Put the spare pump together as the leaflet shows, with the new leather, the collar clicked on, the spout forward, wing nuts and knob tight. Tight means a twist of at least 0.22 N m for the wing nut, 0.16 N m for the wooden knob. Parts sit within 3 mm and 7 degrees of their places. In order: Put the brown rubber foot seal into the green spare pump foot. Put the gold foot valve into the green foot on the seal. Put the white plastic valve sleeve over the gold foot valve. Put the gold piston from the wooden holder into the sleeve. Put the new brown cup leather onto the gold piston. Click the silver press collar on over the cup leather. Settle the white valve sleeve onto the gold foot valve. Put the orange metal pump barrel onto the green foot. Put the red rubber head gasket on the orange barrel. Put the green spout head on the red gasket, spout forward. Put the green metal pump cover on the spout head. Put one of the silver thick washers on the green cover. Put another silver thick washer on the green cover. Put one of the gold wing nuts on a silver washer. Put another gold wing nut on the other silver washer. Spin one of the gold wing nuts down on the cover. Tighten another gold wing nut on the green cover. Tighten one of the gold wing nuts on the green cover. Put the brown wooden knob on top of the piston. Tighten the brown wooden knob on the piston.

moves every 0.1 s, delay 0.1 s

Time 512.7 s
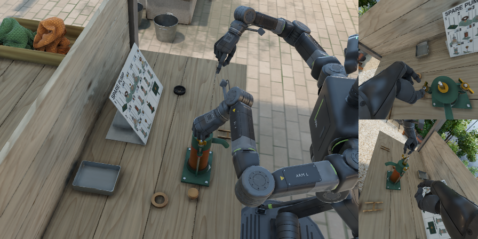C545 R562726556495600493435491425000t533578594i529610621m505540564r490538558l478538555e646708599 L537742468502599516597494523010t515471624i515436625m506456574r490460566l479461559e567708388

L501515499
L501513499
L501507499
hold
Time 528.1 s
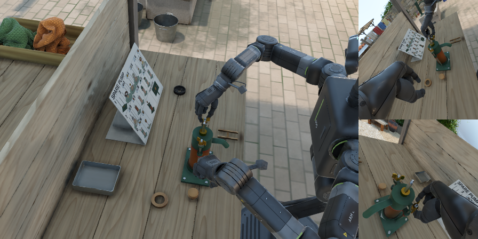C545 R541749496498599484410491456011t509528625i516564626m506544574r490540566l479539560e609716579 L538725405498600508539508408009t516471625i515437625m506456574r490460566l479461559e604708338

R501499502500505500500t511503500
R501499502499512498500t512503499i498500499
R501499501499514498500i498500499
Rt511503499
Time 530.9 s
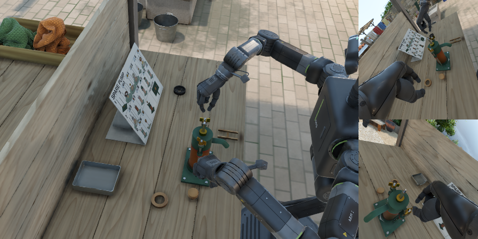C545 R541736497498599484409491459005t515533624i515561625m507543571r490541563l479539557e607709578 L538726405498600508539508408009t516471625i515437625m506456574r490460566l479461559e604708338

R502499501m500500502r500500502
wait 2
Rm500500501r500499501
R501500501500498500500
R501502501500494501500
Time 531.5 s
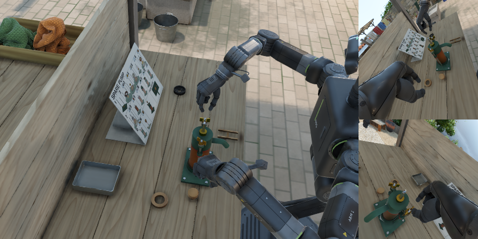C545 R542736497498599484409491459010t515529625i515564625m507543574r491540566l479539559e607709578 L538725405498600508539508408009t516471625i515437625m506456574r490460566l479461559e604708338

R501505501500492502500
R501506502500491502500
R501506502500490502500
R501506502500490502500
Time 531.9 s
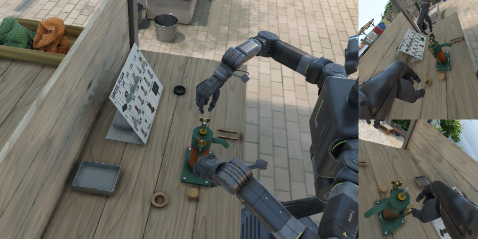C545 R541738497498599484415490449010t515529625i515565625m507544574r491540566l479539559e608711579 L538725405498600508539508408009t516471625i515437625m506456574r490460566l479461559e604708338

R501507501500490502500
R502506501500490501500
R502509502500491501500
R501514502500492501500
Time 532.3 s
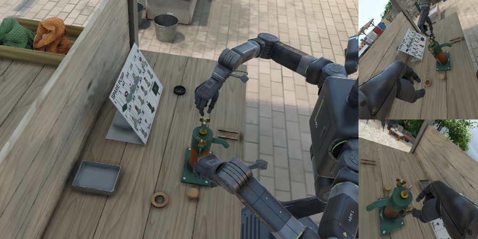C545 R541741497498599484423488437010t515529625i515565625m507544574r491540566l479539559e609714579 L538725405498600508539508408009t516471625i515437625m506456574r490460566l479461559e604708338

R501518501500495501500
R501518501
R502513501
R502506501
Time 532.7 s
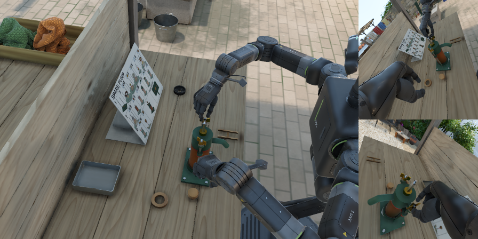C545 R541748497498599484427488433010t515529625i515565625m507544574r491540566l479539559e609717579 L538725405498600508539508408009t516471625i515437625m506456574r490460566l479461559e604708338

hold
hold
R501499501500513498500
R501499500499526496500
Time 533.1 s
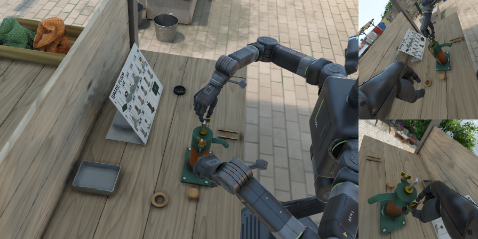C545 R541749498498599484423489437010t515529625i515565625m507544574r491540566l479539559e610718579 L538725405498600508539508408009t516471625i515437625m506456574r490460566l479461559e604708338

R501498500499534495500
R501499500499535495500e491492493
R501499501499535495500
R501499502499533495500
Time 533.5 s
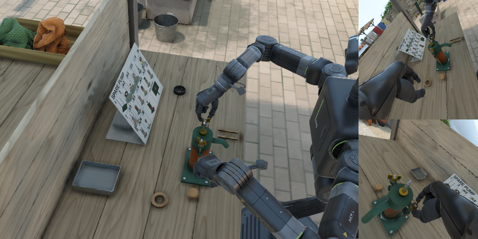C545 R542749497498599483404493474011t513529625i516565626m507544574r491540566l479539559e608716578 L538725405498600508539508408009t516471625i515437625m506456574r490460566l479461559e604708338

R501500503500521497500t504501500i499499500
Rt507501500
Rt508502500i498499500
Rt509502500
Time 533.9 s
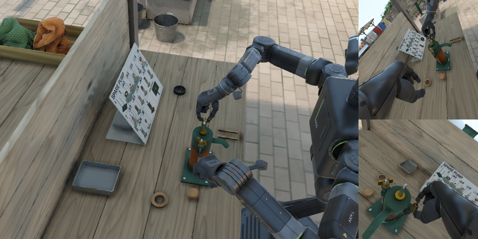C545 R542749496497599484400496497011t509528624i516565626m507544574r491540566l479539559e604715575 L538725405498600508539508408009t516471625i515437625m506456574r490460566l479461559e604708338

Rt510502500
R501500503t511503500i498498499
hold
Rt511503500i498498499
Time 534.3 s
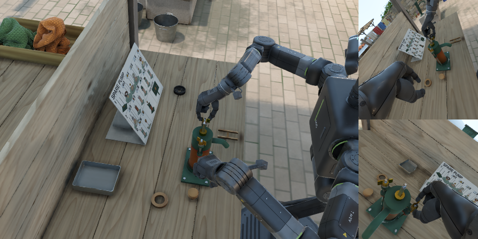C545 R542749496497599484400496497011t512528624i516565626m507544574r491540566l479539559e604715575 L538725405498600508538508408009t516471625i515437625m506456574r490460566l479461559e604708338

R501499503500502499500
R501499503499508498500t511504499i498498499
R501499502499516497500
R502499502499520497500i498498499
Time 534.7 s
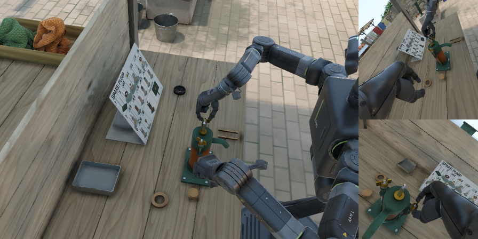C545 R541749497497599484400498503011t513528625i516564625m507544574r491540566l479539559e604715574 L538725405498600508539508408009t516471625i515437625m506456574r490460566l479461559e604708338

R502499502500520497500t511505499
R502499502500514498500
Rt512506499i498498500
hold
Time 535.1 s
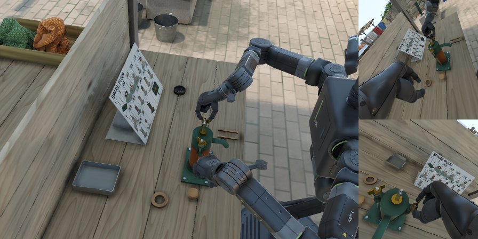C545 R541749496496599484403500524012t513528624i515564625m507544574r491540566l479539559e600714570 L538725405498600508539508408009t516471625i515437625m506456574r490460566l479461559e604708338

Ri497498500
Rt513507498
R502499502499506498500
R502499502499517496500
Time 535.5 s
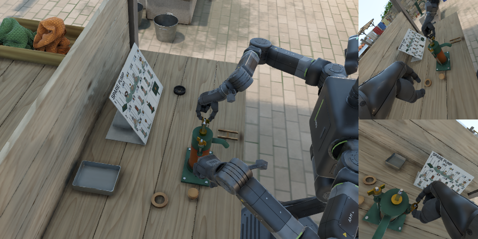C545 R541749496496599484403500525011t514528624i515564626m507544574r491540566l479539559e600714570 L538725405498600508539508408009t516471625i515437625m506456574r490460566l479461559e604708338

R501499502499526495500t513507498i498498499e485494481
R501499502499531495500t513508498
R502499502499526495500t514508498
R502499502500515497500t514509498
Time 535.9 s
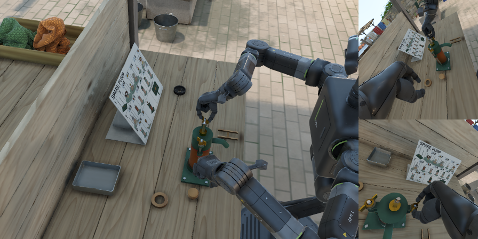C545 R541749496496599484419506558012t513527624i515564625m507544574r491540566l479539559e594713562 L538725405498600508539508408009t516471625i515437625m506456574r490460566l479461559e604708338

Rt515510498
hold
hold
R502499502499513497500t516511497e494489491
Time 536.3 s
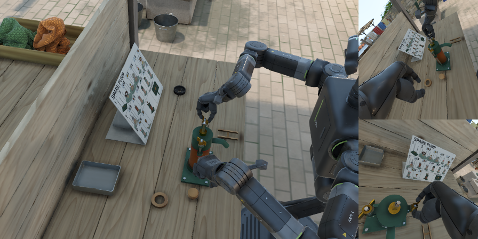C545 R541749496496599485421506561012t513527625i515564625m507544574r491540566l479539559e593713561 L538725405498600508539508408009t516471625i515437625m506456574r490460566l479461559e604708338

R502500502498524495500e490479484
R502500501499531495500t516512497i497499500e488476479
R502500501499530495500t517512497e490478480
R502500501499520496500
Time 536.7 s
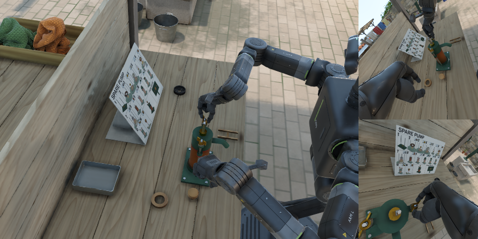C545 R541749496495599485447510584012t512527625i515564626m507544574r491540566l479539559e590704554 L538725405498600508539508408009t516471625i515437625m506456574r490460566l479461559e604708338

Rt519513496
R503500502t520514496
hold
Rt521515495
R503500501499506498500i497500499e499496497
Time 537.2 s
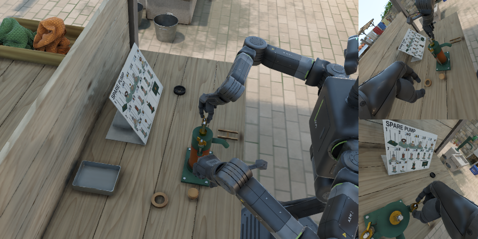C545 R541749496496599485452511587012t512527625i515564626m507544574r491540566l479539559e589703553 L538725405498600508539508408009t516471625i515437625m506456574r490460566l479461559e604708338

R503500502498511497500t522515495e497488491
R503500502498512497500t522516494
hold
hold
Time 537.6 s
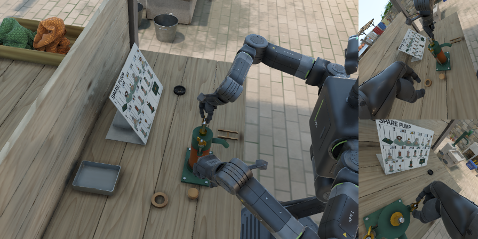C545 R541749496496599485460512591012t512528625i515565625m507544574r491540566l479539559e589700551 L538725405498600508539508408009t516471625i515437625m506456574r490460566l479461559e604708338

Rt522516494
Rt522517494
R502499502499501499500i496498500e500495499
R502499501499494500500e503486503
R502499502499486501500t522518493e507481509
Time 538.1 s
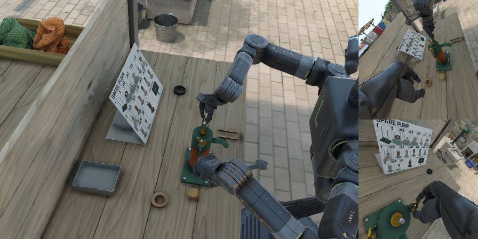C545 R541749496496599485461512591012t512528624i515565625m507544574r491540566l479539559e589699551 L538725405498600508539508408009t516471625i515437625m506456574r490460566l479461559e604708338

R502500502499482502500t522518493e509480512
R502499502499482502500
R501492501499488501500
R499484501t514517493
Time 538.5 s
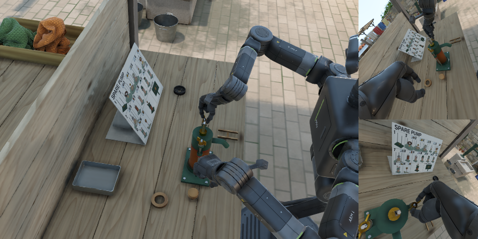C545 R542749496496599485440510579010t520529624i515565626m507544574r491540566l479539559e592692555 L538725405498600508538508408009t516471625i515437625m506456574r490460566l479461559e604708338

R499476500t512516494
R499470500
R501473499t494496502i499499499
R501477499t485487505i500500499
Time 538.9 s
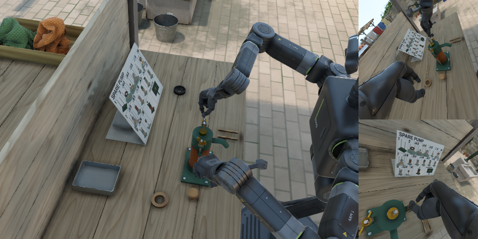C545 R542741497497599484437510577000t532544619i515564626m507544574r491540566l479539559e593689556 L538725405498600508538508408009t516471625i515437625m506456574r490460566l479461559e604708338

R502486500t486486505i500501500
Rt491492502
R501499501t496496501
hold
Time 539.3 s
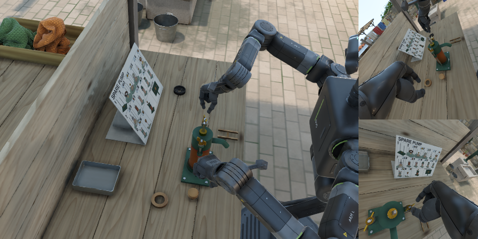C545 R542736496497599484437510577008t517531624i515564625m507544574r491540566l479539559e594686556 L538725405498600508539508408009t516471625i515437625m506456574r490460566l479461559e604708338

hold
R501499501500496500500e502496501
R501498501501491500500
R501498502501486500500
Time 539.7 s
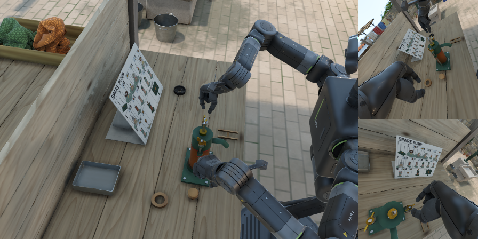C545 R541736496497599484436510576010t516529624i515564625m507544574r491540566l479539559e594686556 L538725405498600508539508408009t516471625i515437625m506456574r490460566l479461559e604708338

R501498502501483500500
R501498502502482500500
R501498501502481500500
R501498501502480500500
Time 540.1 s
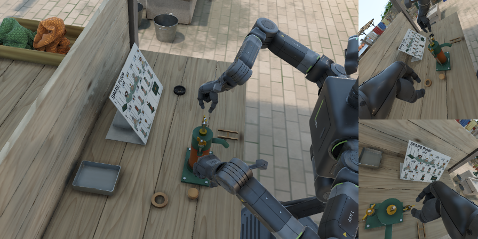C545 R542735497501599487419509558010t516529624i515564625m507544574r491540566l479539559e596686560 L538725405498600508539508408009t516471625i515437625m506456574r490460566l479461559e604708338

R501499501501480501500
R501498501501480501500
R502499501501480501500e508502512
R502499501501481501500
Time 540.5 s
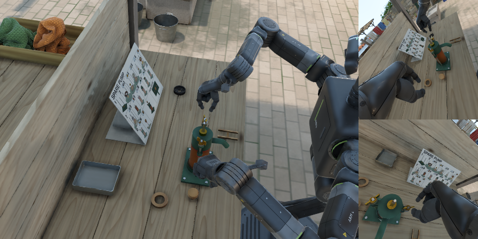C545 R542735497504599490406507533010t516529624i515564625m507544574r491540566l479539559e599688565 L538725405498600508539508408009t516471625i515437625m506456574r490460566l479461559e604708338

R502499502501481501500
R502500501502480501500
R501499502502480501500
R501499501501480502500
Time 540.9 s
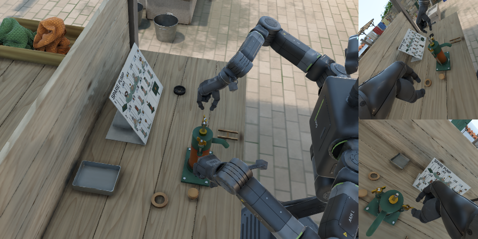C545 R542735498505600493401506509010t516529624i515564625m507544574r491540566l479539559e601689569 L538725405498600508539508408009t516471625i515437625m506456574r490460566l479461559e604708338

R501498501500480502500
R502499501500480501500
R502498502501481501500
R502498501501481502500e506503507
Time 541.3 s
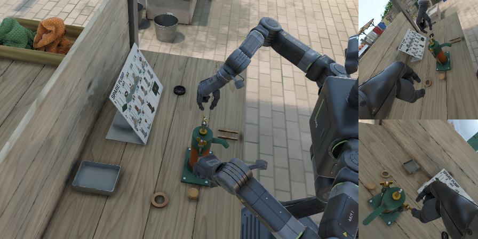C545 R542735498505600496402504481010t516529624i515564625m507544574r491540566l479539559e604692572 L538725405498600508539508408009t516471625i515437625m506456574r490460566l479461559e604708338

R502499501501480502500
R502499501501480502500
R502499501500480502500
R502499501500481502500
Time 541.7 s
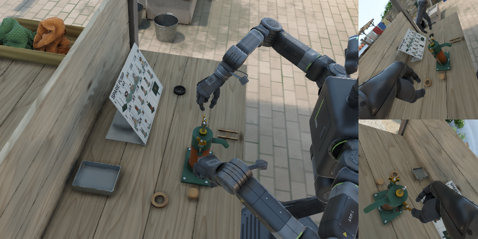C545 R542735498503600499411502455010t516529624i515564625m507544574r491540566l479539559e605694575 L538725405498600508539508408009t516471625i515437625m506456574r490460566l479461559e604708338

R502499502500481502500
R502500501500480501500
R502500501500480502500
R502500501500480502500
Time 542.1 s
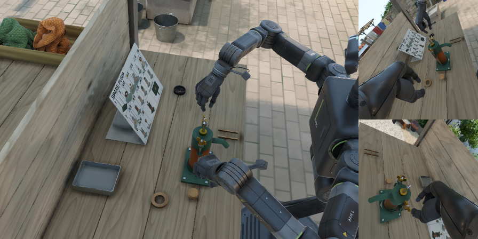C545 R542735499501600500427501432010t516529624i515564625m507544574r491540566l479539559e606698576 L538725405498600508539508408009t516471625i515437625m506456574r490460566l479461559e604708338

R502499501500480502500
R502499501500480502500e497505498
R502499501500480502500
R502499501500480502500
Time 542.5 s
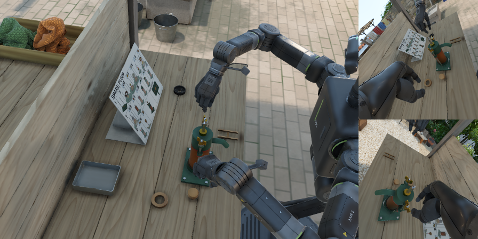C545 R542735499499600500448499414010t516529624i515564625m507544574r491540566l479539559e605701576 L538725405498600508539508408009t516471625i515437625m506456574r490460566l479461559e604708338

R502499500500481502500
R501500500500481502500
R501500501500480501500
R501500501499480501500
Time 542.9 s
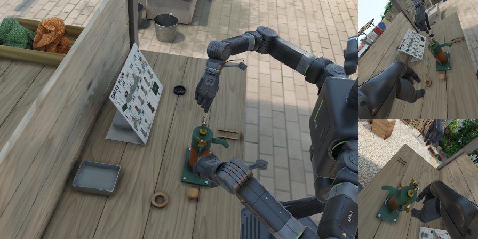C545 R542735499496600499474498404010t516529624i515564625m507544574r491540566l479539559e603704574 L538725405498600508539508408009t516471625i515437625m506456574r490460566l479461559e604708338

R501499501499480502500
R501499501499481502500e492501490
R501500501499480502500
R501500500499480502500
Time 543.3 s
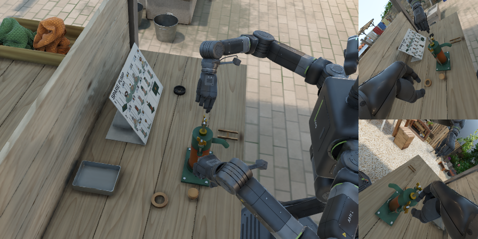C545 R542735498494600496505497400010t516529624i515564625m507544574r491540566l479539559e599706569 L538725405498600508539508408009t516471625i515437625m506456574r490460566l479461559e604708338

R501501500499480501500
R500499501499481501500
R500499501499481501500
R501499501499481501500
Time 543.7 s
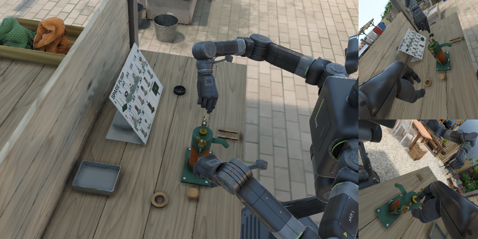C545 R541736498494600493530495405010t516529624i515564625m507544574r491540566l479539559e596707565 L538725405498600508539508408009t516471625i515437625m506456574r490460566l479461559e604708338

R501499500499480501500
R501499500499480501500
R500499500499480501500e491495482
R500499500499480501500
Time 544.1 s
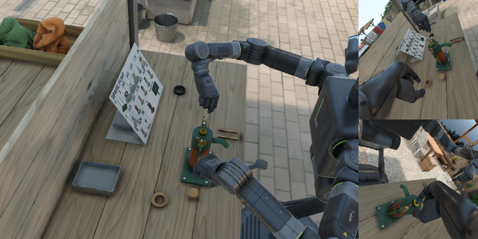C545 R541736498495599490555494416010t516529624i515564625m507544574r491540566l479539559e592708558 L538725405498600508539508408009t516471625i515437625m506456574r490460566l479461559e604708338

R500499500499481501500
R500499500498482500500
R500500501498484500500
R500505501499488500500
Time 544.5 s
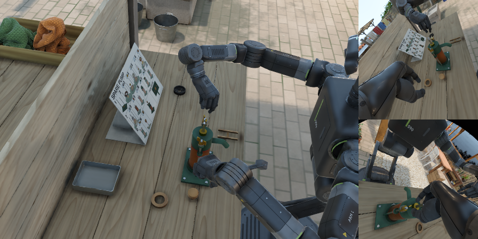C545 R540736497497599486575493434010t516529624i515564625m507544574r491540566l479539559e588706550 L538725405498600508539508408009t516471625i515437625m506456574r490460566l479461559e604708338

R501510501500493501500
R502508501
R502503501
hold
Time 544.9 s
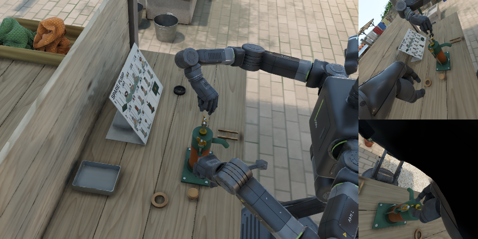C545 R540739497498599485582493444010t516529624i515564625m507544574r491540566l479539559e587707547 L538725405498600508539508408009t516471625i515437625m506456574r490460566l479461559e604708338

hold
hold
R502506501500499500500
R502513501
R502518501500499500500
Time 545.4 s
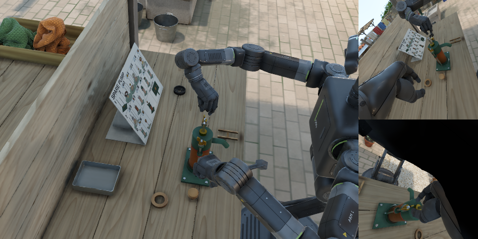C545 R540740497498599485582493444010t516529624i515564625m507544574r491540566l479539559e587708547 L538725405498600508538508408009t516471625i515437625m506456574r490460566l479461559e604708338

R501517501
R501516501
R500512501e500503500
R501507501
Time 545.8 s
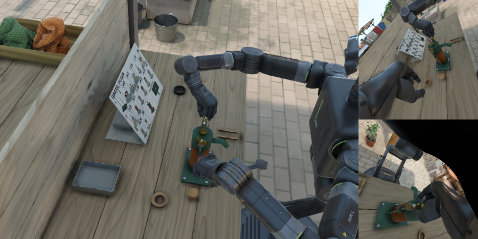C545 R540747497499599485583493445010t516529624i515564625m507544574r491540566l479539559e587712547 L538725405498600508539508408009t516471625i515437625m506456574r490460566l479461559e604708338

hold
hold
hold
R501499501500513498500
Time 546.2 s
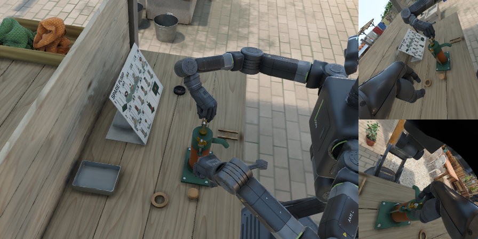C545 R540749497498599485583493444010t516529624i515564625m507544574r491540566l479539559e587712547 L538725405498600508539508408009t516471625i515437625m506456574r490460566l479461559e604708338

R501499501500525496500
R502499502499532495500
R502499501498533495500e516507530
R502499501498533495500
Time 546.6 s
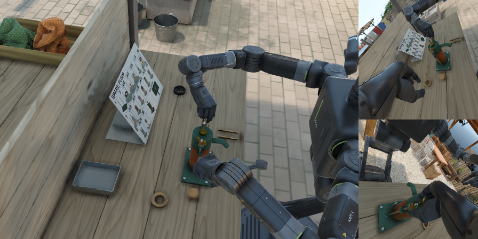C545 R540749497499599486559489420010t515529624i515565626m507544574r491540566l479539559e590714554 L538725405498600508539508408009t516471625i515437625m506456574r490460566l479461559e604708338

R501499501499531496500
R501499500499520498500t503502500
Rt506502500
Rt508504500i498499500
